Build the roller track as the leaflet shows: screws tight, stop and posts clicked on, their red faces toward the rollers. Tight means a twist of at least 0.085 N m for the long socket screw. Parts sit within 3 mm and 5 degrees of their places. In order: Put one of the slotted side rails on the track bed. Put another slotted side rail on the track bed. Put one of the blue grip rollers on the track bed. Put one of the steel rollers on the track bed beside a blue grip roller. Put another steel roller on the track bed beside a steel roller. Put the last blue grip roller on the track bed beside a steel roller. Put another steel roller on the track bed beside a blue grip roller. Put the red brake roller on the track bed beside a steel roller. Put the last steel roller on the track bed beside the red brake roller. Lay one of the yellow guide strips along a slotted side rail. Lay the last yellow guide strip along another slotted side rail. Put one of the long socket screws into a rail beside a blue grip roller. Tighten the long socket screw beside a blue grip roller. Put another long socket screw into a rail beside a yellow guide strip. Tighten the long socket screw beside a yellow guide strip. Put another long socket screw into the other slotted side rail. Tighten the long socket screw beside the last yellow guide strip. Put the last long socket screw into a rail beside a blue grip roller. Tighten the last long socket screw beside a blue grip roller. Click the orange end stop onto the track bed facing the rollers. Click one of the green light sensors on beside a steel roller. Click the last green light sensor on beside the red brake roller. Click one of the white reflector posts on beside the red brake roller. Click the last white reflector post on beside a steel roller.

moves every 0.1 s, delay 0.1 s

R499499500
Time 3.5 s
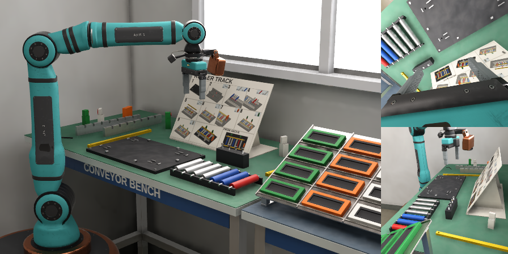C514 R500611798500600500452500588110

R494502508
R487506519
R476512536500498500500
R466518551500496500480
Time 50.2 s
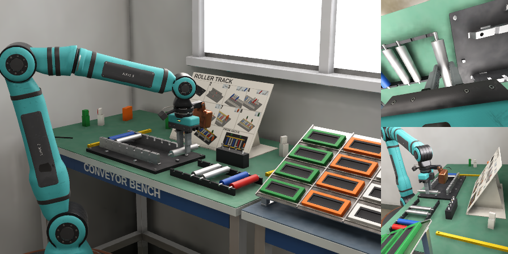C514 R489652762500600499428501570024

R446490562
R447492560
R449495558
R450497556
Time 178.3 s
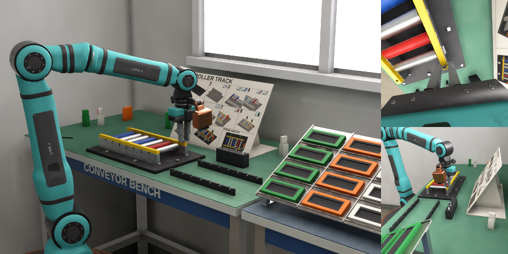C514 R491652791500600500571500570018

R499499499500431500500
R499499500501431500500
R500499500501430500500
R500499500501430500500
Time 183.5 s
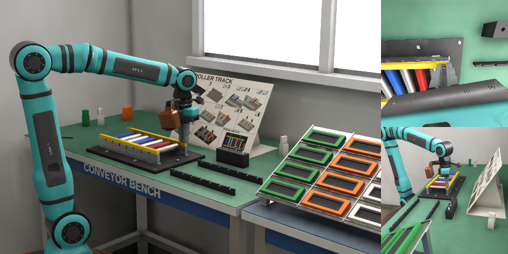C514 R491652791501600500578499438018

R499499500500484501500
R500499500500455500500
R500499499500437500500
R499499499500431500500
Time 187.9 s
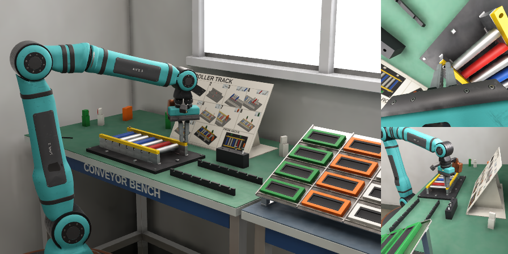C514 R491653791500600500401500487008

R499499499500569500500
R499499499500569499500
R499499500500569500500
R499499500500569500500
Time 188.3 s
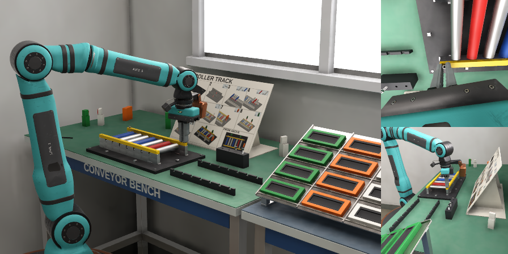C514 R491653791500600500423500564008

R499499500500569500500
R499499500500569500500
R499499500500569500500
R499499500500569500500
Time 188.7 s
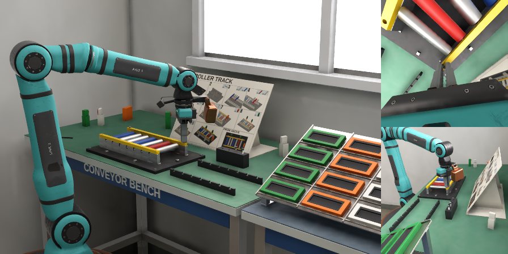C514 R491653791500600501495499600008

R499499500500569500500
R499499500500569500500
R499499500500569500500
R499499500500566501500
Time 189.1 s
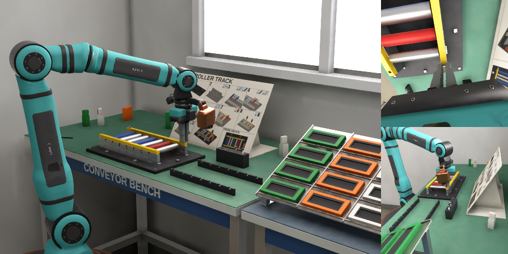C514 R491653791500600500570499571008

R499499500500548501500
R499499500500526501500
R499499500500489499500
hold
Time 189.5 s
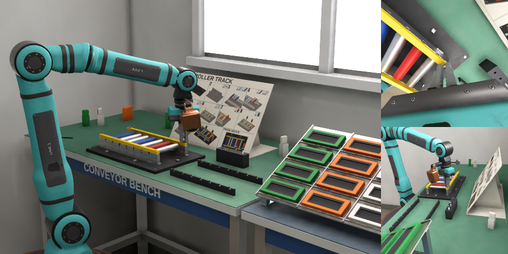C514 R491653791500600500598500519008

hold
hold
hold
R499499499500523500500
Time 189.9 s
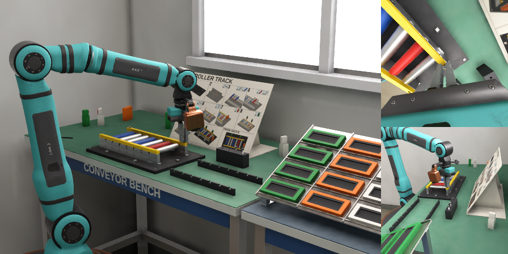C514 R491653791501600500595499532008

R499499499500543500500
R499499499500544500500
hold
hold
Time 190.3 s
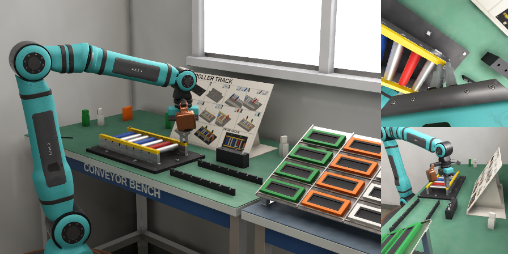C514 R491653791501600500600499497008

hold
hold
R499499499500500500510
hold
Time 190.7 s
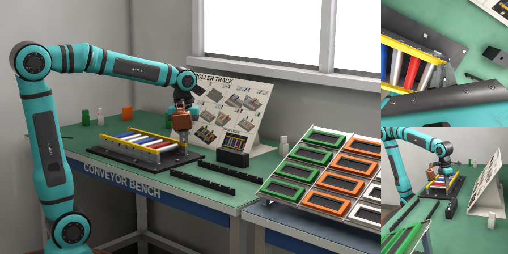C514 R491653791501600500599499490008

R500499499500499500500
hold
hold
R499499500
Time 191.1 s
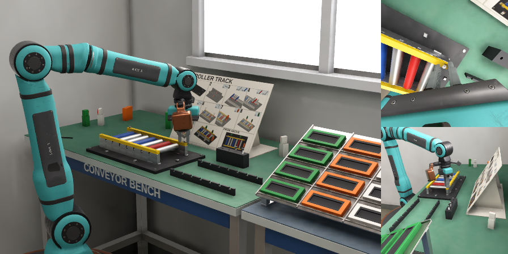C514 R491653791501600500600499491018

hold
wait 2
R500486499500498500500
R501473499500493500500
R508462496500480500500
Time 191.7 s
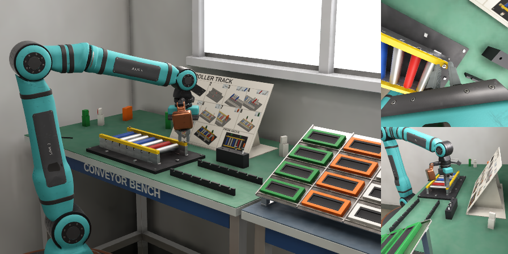C514 R491651791500600500600500492018

R517462492500465500500
R531474486500452500500
R541487482500445500500
R547499478500442500500
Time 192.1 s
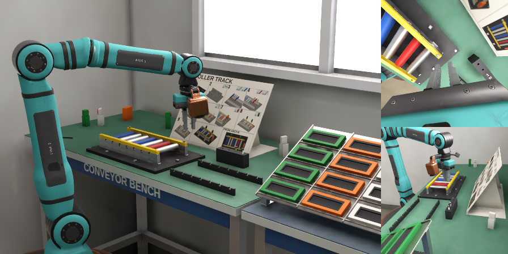C514 R498640788500600500594500533018

R550504478500441500500
R551506477500441500500
R552507477500440500500
R552507476500439499500
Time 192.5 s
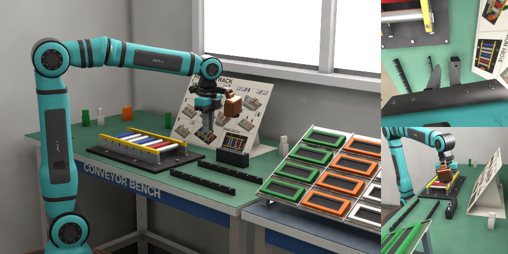C514 R515641781499600500550500586018

R552507476500439499500
R547508478500448499500
R538511482500463499500
R526510488500479499500
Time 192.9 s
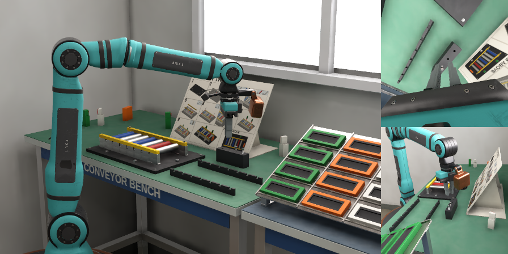C514 R533644774499600500485500599018

hold
R504501498
hold
hold
hold
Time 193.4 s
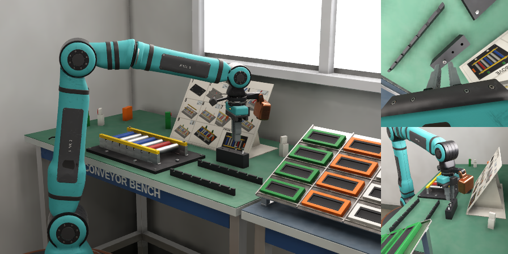C514 R538646771500600500473500596018

R499506500
R498514500
R498519500
R499517500
R499511500
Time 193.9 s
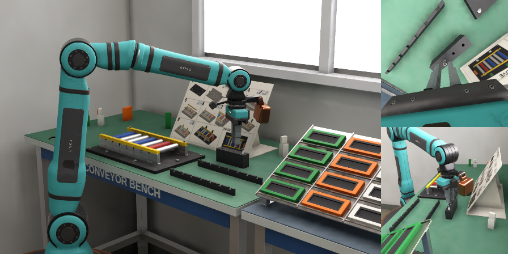C514 R538650771500600500473500596018

hold
hold
hold
R499499501499500500482
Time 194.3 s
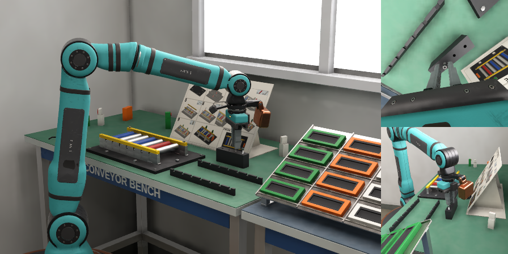C514 R538653771500600500473500596018

hold
hold
hold
hold
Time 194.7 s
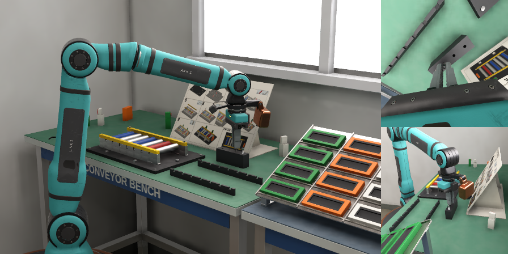C514 R538653772500600499473501596009

hold
R499486500
R499473500
R499460500
R497456499500498500500
R491452497500489500500
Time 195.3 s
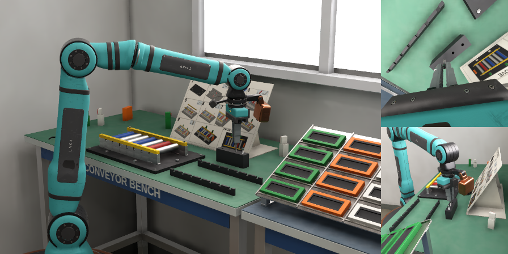C514 R538646772500600499473500596009

R481452494500476500500
R466460490500459500500
R453471486500445500500
R444484483500437500500
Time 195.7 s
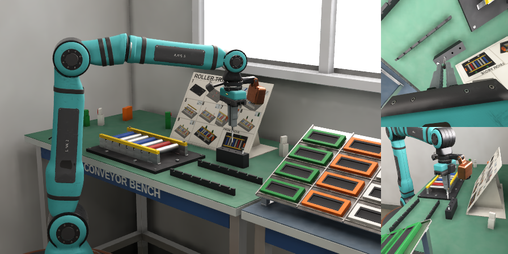C514 R533631770500600499451501587009

R441492483500434501500
R440498484500434501500
R439500485500433501500
R437501487500432501500
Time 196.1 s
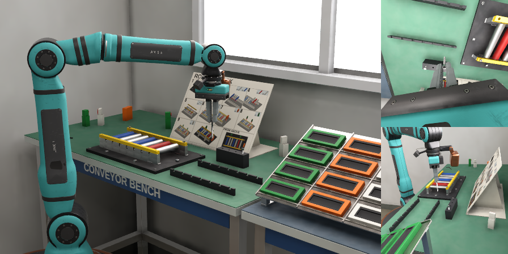C514 R514627764501600500404501528009

R436501489500432501500
R435501495499431501500
R434502501499430501500
R435503510500430500500
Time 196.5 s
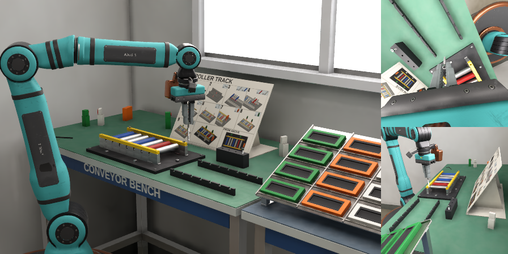C514 R492628759501600500413500450009

R438506517500433501500
R448511519500444501500
R463519516500462501500
R479520510500480501500
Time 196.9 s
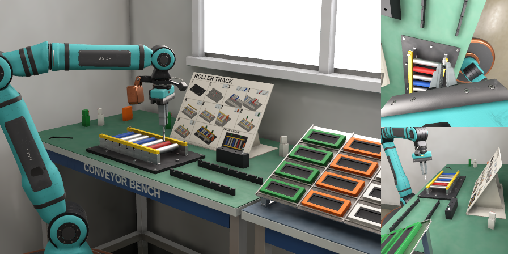C514 R471629763501600500475500403009

R491514505
hold
hold
hold
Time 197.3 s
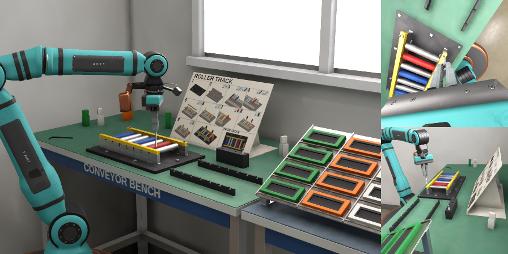C514 R466635766500600499493499400009

hold
R499502500
R499504500501499500500
R499506500
R499506500
R499506500
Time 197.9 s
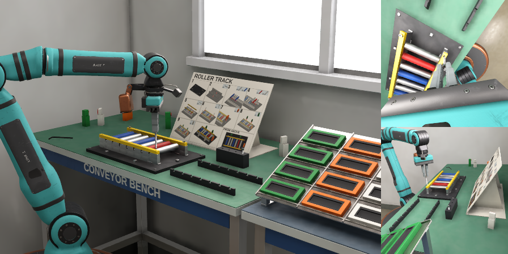C514 R466636766500600500493500400009

R499505500
R499505500
R499505500
R500505499
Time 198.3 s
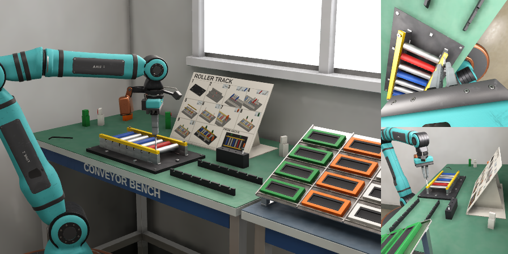C514 R466638766500600500493500400009

R501504499
R501503499
R500502500
R499502500
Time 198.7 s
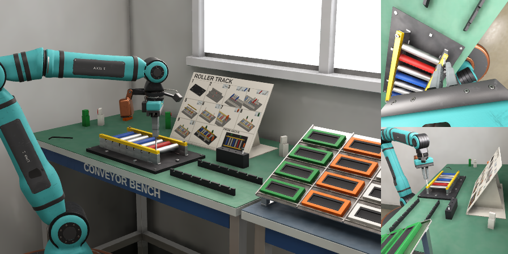C514 R466640766500600500493500400009

R499503500
R499504499
R500504499
hold
